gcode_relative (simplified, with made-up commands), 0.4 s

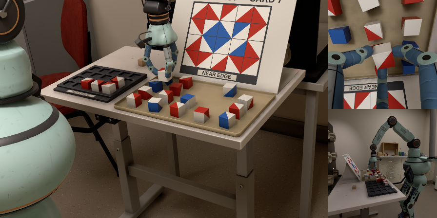R 477 -62 814, 0 -1 -100, 61 79 -1, 35, tips 0 -25 146, 22 13 146, -22 12 146. Base. Camera -538 -780 1312, 72 52 -45, 55 -83 -9

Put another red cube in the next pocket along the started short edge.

G91 G1 X18.5 Y100.0 Z-4.4 A-0.2 B-0.1 C-3.5 S19.5
